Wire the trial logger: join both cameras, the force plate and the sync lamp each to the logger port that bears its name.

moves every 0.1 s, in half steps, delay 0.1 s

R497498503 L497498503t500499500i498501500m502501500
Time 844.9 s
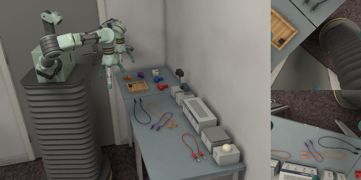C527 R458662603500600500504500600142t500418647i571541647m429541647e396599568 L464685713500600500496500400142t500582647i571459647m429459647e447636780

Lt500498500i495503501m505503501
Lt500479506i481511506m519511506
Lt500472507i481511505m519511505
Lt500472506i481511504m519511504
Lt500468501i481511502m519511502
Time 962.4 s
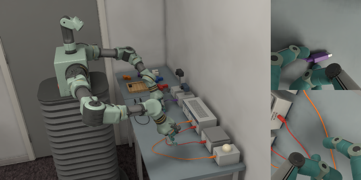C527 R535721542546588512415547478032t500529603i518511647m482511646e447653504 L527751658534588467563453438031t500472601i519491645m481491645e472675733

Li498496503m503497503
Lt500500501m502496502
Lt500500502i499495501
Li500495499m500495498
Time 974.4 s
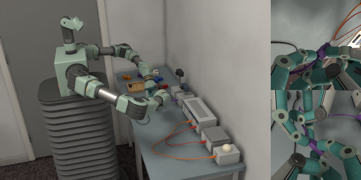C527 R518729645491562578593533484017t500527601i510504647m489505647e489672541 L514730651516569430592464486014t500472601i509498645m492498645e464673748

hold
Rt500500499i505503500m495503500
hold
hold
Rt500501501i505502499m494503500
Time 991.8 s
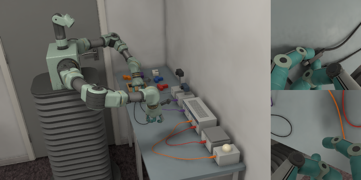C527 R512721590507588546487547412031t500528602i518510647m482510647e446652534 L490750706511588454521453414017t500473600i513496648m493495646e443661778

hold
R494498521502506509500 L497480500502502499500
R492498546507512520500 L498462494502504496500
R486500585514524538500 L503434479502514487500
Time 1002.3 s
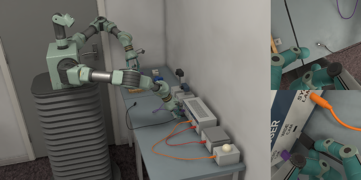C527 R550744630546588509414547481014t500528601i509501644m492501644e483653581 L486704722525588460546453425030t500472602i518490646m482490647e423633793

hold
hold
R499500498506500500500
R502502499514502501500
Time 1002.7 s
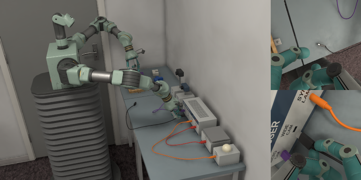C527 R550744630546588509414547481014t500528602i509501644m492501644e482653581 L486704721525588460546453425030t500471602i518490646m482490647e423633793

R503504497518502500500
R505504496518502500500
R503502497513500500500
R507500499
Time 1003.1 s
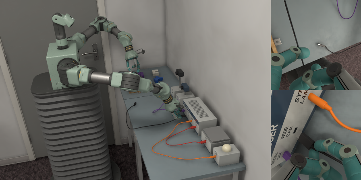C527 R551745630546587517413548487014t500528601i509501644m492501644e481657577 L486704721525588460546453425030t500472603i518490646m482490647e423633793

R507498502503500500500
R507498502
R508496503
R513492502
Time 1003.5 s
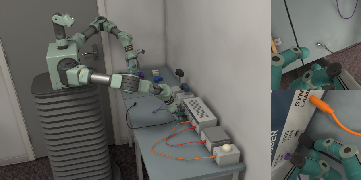C527 R553745630546587519413548488014t500528601i509501644m492501644e481657578 L486704721525588460546453425030t500471602i518490646m482490647e423633793

R515490503
R518490503 L499498498
R520490504
R522492507
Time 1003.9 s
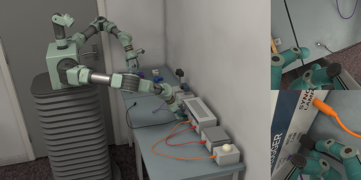C527 R555745630545587519413548488015t500528601i509503645m492503644e482658579 L486704721525588460546453425030t500472603i518490646m482490647e423633793

R525492508
R525490508
hold
Ri486491491m513490491
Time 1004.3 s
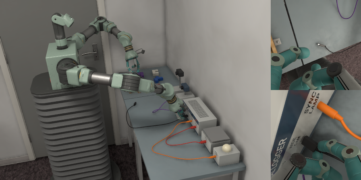C527 R557744631545587519413547488018t500528601i509507646m492508645e482659582 L486704721525588460546453425030t500471602i518490646m482490647e423633792

R513492502t500500501
hold
Ri487490492
Rt500500498
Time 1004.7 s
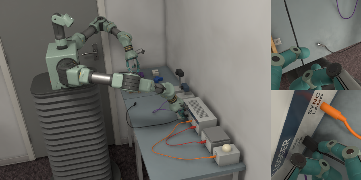C527 R557744631545588519413547488019t500528602i509508645m492508645e483659582 L486704721525588460546453425030t500471602i518490646m482490647e423633792

R513492502
hold
R507494502
R496498498
R487500498
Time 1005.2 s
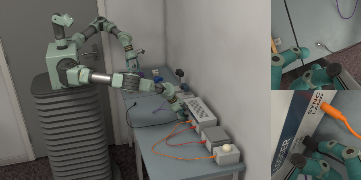C527 R557744631545587519413547488018t500528600i509507645m492508645e483659582 L486704721525588460546453425030t500472603i518490646m482490647e423633792

R482502497
R483500496
Rt500500502 L496496498
Ri487498493m514498492
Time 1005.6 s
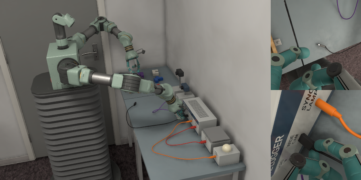C527 R555745631546587519413548488014t500528601i509500644m491500644e482658579 L486704721525588460546453425030t500471602i518490646m482490647e423633793

Rt500500499i487499494
hold
hold
R493496498i508505499m492505499
Rt500500501
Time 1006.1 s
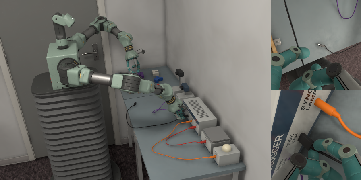C527 R555745631546587519413549488014t500528600i509500644m491500644e482658579 L486704721525588460546453425030t500472602i518490646m482490647e423633793

hold
Rt500500502i510507502m490507502
Rt500500502i506506503m494506503
Ri502505502m498505503
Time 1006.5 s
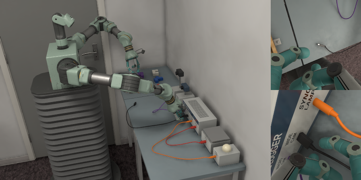C527 R555745630546587519413548488031t500528602i520508645m480508644e481658579 L486704721525588460546453425030t500472603i518490646m482490647e423633793

Ri499503502
Rt500500498m502501501
hold
Rm501500501
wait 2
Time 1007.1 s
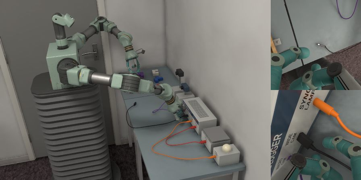C527 R555745631546587519413548488032t500528600i519511647m481511647e482658579 L486704721525588460546453425030t500472602i518490646m482490647e423633792

R490482498t500500501 L498512491500512500500
R478468493500496500500 L496528480500526500500
R454446486499488498500t500500502 L495558460501550502500
R428436480497476500500 L495582444501570502500
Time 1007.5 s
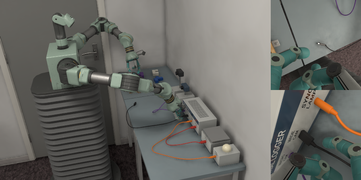C527 R553742630546587519414549487031t500528601i519511647m482510647e481656577 L486707719521588458539453421030t500472602i518490646m482490647e424634792

R401432477494462500500 L494600431500586500500
R379440472492448499500e446458409 L495608426500592500500
R366446472490438498500e435468403 L494612429499588498500
R360450472490434498500e430484405 L492608436500578500500
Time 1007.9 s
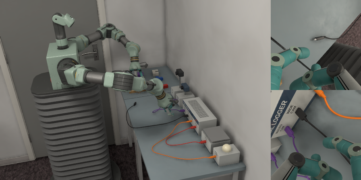C527 R533730626540587528421549461031t500528603i519511647m482510647e471647559 L485727707495589454491454412030t500472603i518490646m482490647e441648780

R363450475492434497500e428486412 L492590454499558498500
R371456478492438497500e431488425 L494568471499536498500
R398462485495450497500e444496443 L495538488499518498500
R426476490496464498500e460506463
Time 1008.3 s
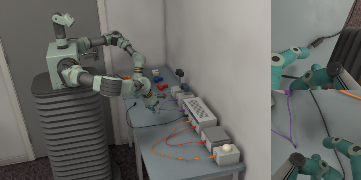C527 R514724622532588536440548437031t500528603i519511647m482510647e461645547 L484739700483588456469453417030t500471602i518490646m482490647e448656772

R458484497497480500500e480510480
L500498503
hold
hold
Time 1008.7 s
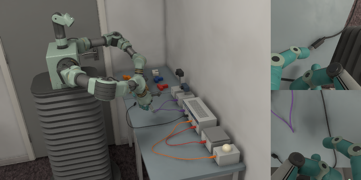C527 R507721621528588538448547429031t500528603i519511647m482510647e455646542 L484741700482588457467453418030t500472603i518490646m482490647e449658771

hold
hold
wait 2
R497496503 L497498503
hold
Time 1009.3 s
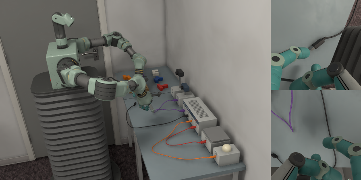C527 R507721621528588538448547429031t500528603i519511647m482510647e455646542 L484741700483588457467453418030t500472602i518490646m482490647e449658770

hold
L497496503
L497496503
R497498503
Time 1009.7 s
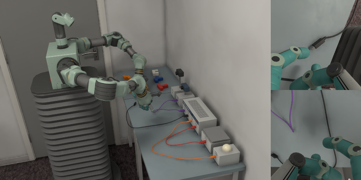C527 R507721621528588538448547429031t500528603i519511647m482510647e455646542 L484741700483588457467453418030t500471602i518490646m482490647e449657771

hold
L495504494
L489514481
L484528466
L479540457
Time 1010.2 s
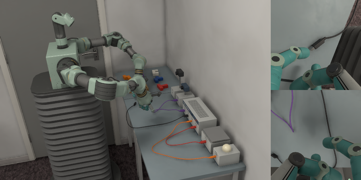C527 R507721621528588538448547429031t500528603i519511647m482510647e456646542 L483742699483588457467453418030t500472603i518490646m482490647e449658770

L482542460
L486536475
L494522490
L496510498500500500500
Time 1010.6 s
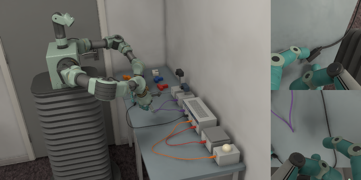C527 R507722621528588538448547429031t500528603i519511647m482510647e456646542 L481749693482588457467453418030t500471602i518490646m482490647e451663766

L497502503
hold
hold
L498498501
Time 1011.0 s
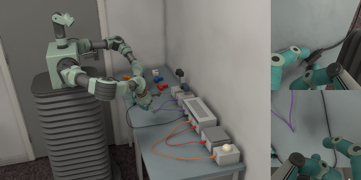C527 R507721621528588538448547429031t500528603i519511647m482510647e456646542 L481750693482588457467453418030t500472602i518490646m482490647e451664766

Li495502501m505502501
hold
Li495503500m505503500
Li493504498m507504498
Li493504498m508505498
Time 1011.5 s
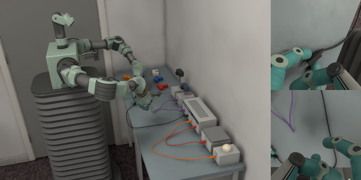C527 R507721621528588538448547429031t500528603i519511647m482510647e456646542 L481750693482588457467453418023t500472603i513492647m486492648e451664766

Li493504498m507504498
Li493504498m508504497
Li491503497m509504496
Lm508503496
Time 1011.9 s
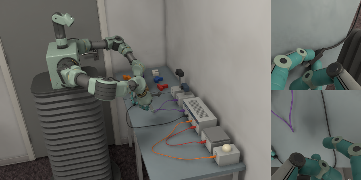C527 R507721621528588538448547429031t500528603i519511647m482510647e456646542 L481750693482588457467453418018t500472603i511496647m490496647e451664766

Lt500501498i491501497m508501497
Li492500497
hold
hold
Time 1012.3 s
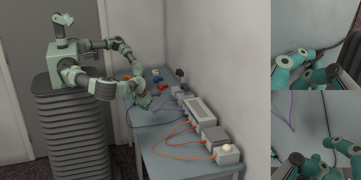C527 R507721621528588538448547429031t500528603i519511647m482510647e456646542 L481750693482588457467453418017t500472601i510497647m489496647e451664766

hold
R496496520504500507500 L498484501
R492496543510500515500 L500468503499502496500
R488494584520500530500 L505450506494506487500
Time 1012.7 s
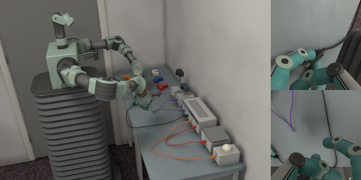C527 R506721624525588540446547430031t500528603i519511647m482510647e457646544 L481748693483588457467453418017t500473600i510496647m489496647e451663766

R482494618529500541500 L512440511489510475500
R480494643536500551500 L520440514481514459500
R478496656540500556500 L528446518474518448500
R476496660541500557500 L534454521469520442500
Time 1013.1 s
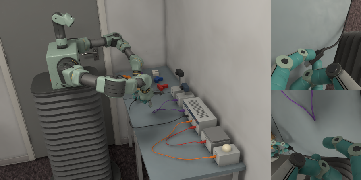C527 R504721643505584554435544437031t500528603i519511647m482510647e465648551 L484740694494587451454454424016t500473601i510496647m489496647e448659771

R473498660542500556500e562578597 L537458521466522442500
R474504654538502551500 L535462520465520443500
R474514643534502542500 L532464520466520448500
R475518613523502530500 L527470516472514458500
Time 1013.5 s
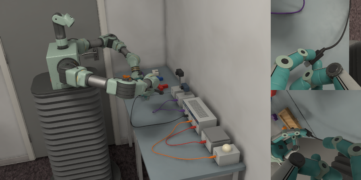C527 R499721670480567571422534446031t500528603i519511647m482510647e476659567 L491733697514574434431460440017t500473600i510496647m489496647e438664782

R480520578514500517500 L519478513481510469500
R487512540 L508488506489506481500
R493506516
L499496498
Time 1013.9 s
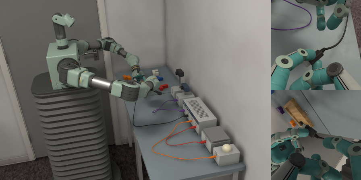C527 R496724684473559576419530449031t500528603i519511647m482510647e480670579 L495729699522563425421467449016t500473601i510496647m489496647e431672787

hold
hold
hold
hold
hold
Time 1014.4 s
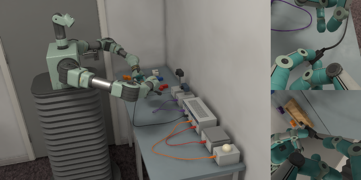C527 R496725684473559577419530449031t500528603i519511647m482510647e480670579 L495729699522562425421467449017t500473600i510496647m489496647e430672787

R497496497 L498498494
hold
R497498497
hold
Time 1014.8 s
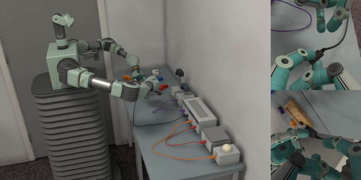C527 R496724684474559577419530449031t500528603i519511647m482510647e480670579 L495730698522562425421467449017t500473601i510496647m489496647e431673787

hold
hold
hold
R494504508499504496500
R490512519498506491500
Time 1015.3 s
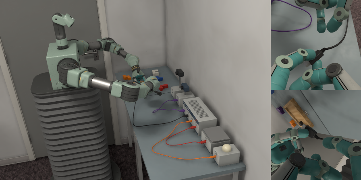C527 R496725683474559577419530449031t500528603i519511647m482510647e480670578 L495730698522562425421467449017t500473601i510496647m489496647e431673787

R486522533497508487500
R483526538495506485500
R486522533
R488516523
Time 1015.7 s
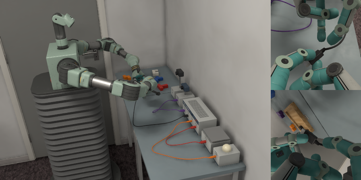C527 R494729689481562576420535452031t500528603i519511647m482510647e482669582 L495730698522562425421467449017t500473600i510496647m489496647e431673787

R493508511500502497500
hold
hold
hold
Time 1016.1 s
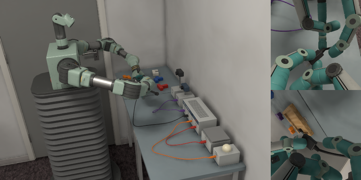C527 R494731691482562576420536452031t500528603i519511647m482510647e482669584 L495730698522562425421467449016t500473601i510496647m489496647e431673787

Ri492495500m508495500
Ri488493497m513493496
Ri487493496m513492495
Ri486492494m513493494
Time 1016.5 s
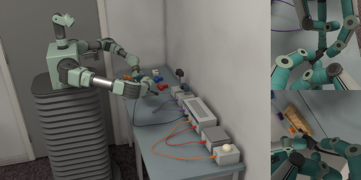C527 R494731691483562576420536452019t500528603i511506646m490506645e482669584 L495730698522562425421467449017t500473600i510496647m489496647e431673787

Ri486493493m514493493
Ri485493491m515494492
Ri486495492
Rt500500498m514497492
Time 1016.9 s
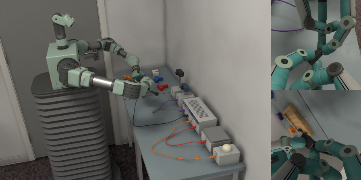C527 R494731691482562576420536452014t500528603i509502645m492501644e482669583 L495730698523562425421467449017t500473601i510495647m489496647e431672787

Ri485497492
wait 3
Lt500500499i505497500m495497500
hold
hold
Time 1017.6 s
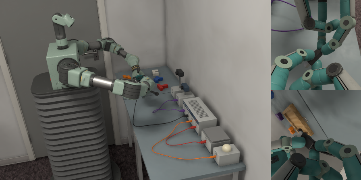C527 R494731691483562576420536452014t500528601i509502645m492501644e482669583 L495729698523562425421467449018t500473600i511494647m489495647e431672787

Lt500500501i505498499m494497500
Li503498500m497498500
Lt500499502
Lt500499502
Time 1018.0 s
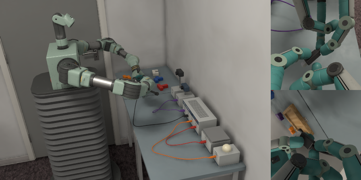C527 R494731691483562576420536452014t500528601i509501644m492501644e482669584 L495730698522562425421467449028t500472601i517491647m482491647e431673787

Li501499500m500499500
hold
Lm499498499
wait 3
Re497520503
Re492534497
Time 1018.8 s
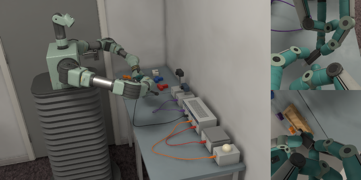C527 R494731691483562576420536452014t500528601i509501644m492501644e482669584 L495730698522562425421467449030t500471602i518490647m482489646e431673787

Re489544496
R500498500e490542501 L497496500
R507498505496506495500e495522504 L493486511
R519502510489514491500 L488476526501496502500
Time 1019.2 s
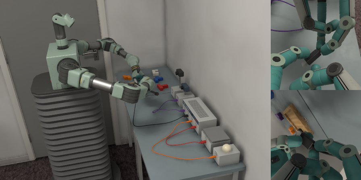C527 R494731691482562576420536452014t500528601i508501644m492501644e480675582 L495730698522562425421467449030t500471602i518490647m482489646e431673787

R535506520480524480500 L479460552504488507500e473454531
R550508528472534474500 L470452576509478516500e455438543
R564504535464542470500 L467446599514462525500e448418547
R573498540460546468500 L464448612517448535500e443414544
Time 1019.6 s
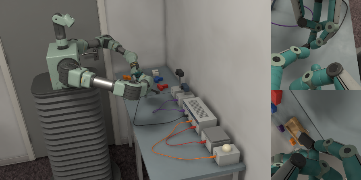C527 R501733694501572569417539460014t500528601i508501644m492501644e484666591 L492723708525566429427465441031t500471602i518490647m482489646e423662794

R580498542456550470500 L465452619518438543500e439418539
R586498545453552469500 L465452622516434550500
R586514545450552475500 L466456624511432553500
R584530544449550478500 L467456625506430553500
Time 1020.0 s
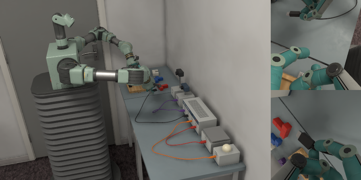C527 R514734700527584548415544471014t500528601i509501644m492501644e487659607 L487717727529577444457458420030t500471602i518490647m482489646e415652800

R579542538457542484500 L467456628499430551500
R571544531467534489500 L467456628496430548500
R554538517479522494500e469550600 L467458625491432542500
R535526507 L468460617492436533500
